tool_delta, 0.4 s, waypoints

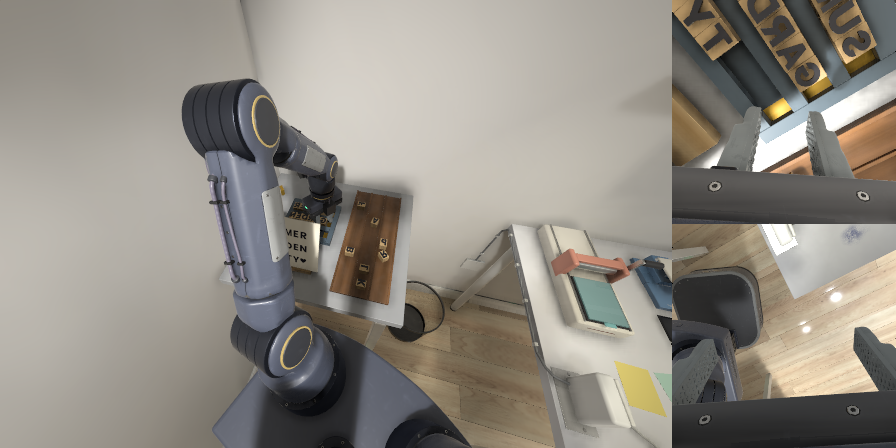R 530 248 -60, 0 100 0, 81 0 -59, 110. L -40 613 490, -1 100 0, 80 0 60, 36. Base. Head 36 52. Camera 1483, 0 79 62, 100 0 0

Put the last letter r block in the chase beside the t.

R500500500500500500500 L473521497499500535500 B500500500 E499500
